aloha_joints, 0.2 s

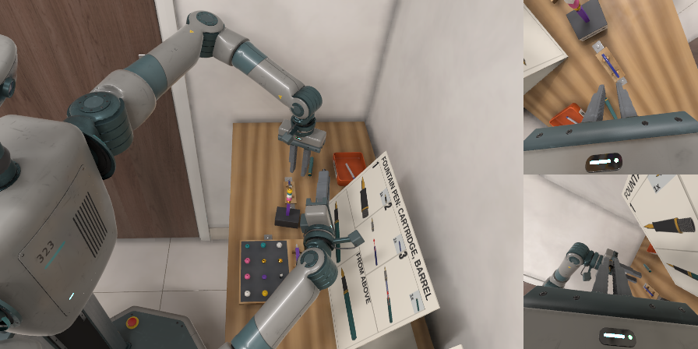R joints 41 -10 -51 77 91 -39 -164, 542 390 226, -3 100 0, 28 1 -96, 9. L joints 89 83 -107 108 -96 73 102, 464 552 73, 0 0 -100, -97 25 0, 26. Torso joints 730. Base. Camera 513 -307 978, -13 66 -74, 98 20 1
[1.556, 1.440, -1.864, 1.881, -1.680, 1.275, 1.780, 0.20, 0.709, -0.183, -0.896, 1.351, 1.588, -0.688, -2.868, 0.07, 0.730, 0.000, 0.000, 0.000]

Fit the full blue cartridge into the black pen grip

[1.599, 1.423, -1.952, 1.969, -1.719, 1.244, 2.260, 0.20, 0.708, -0.184, -0.893, 1.352, 1.587, -0.689, -2.867, 0.00, 0.729, 0.000, 0.000, 0.000]
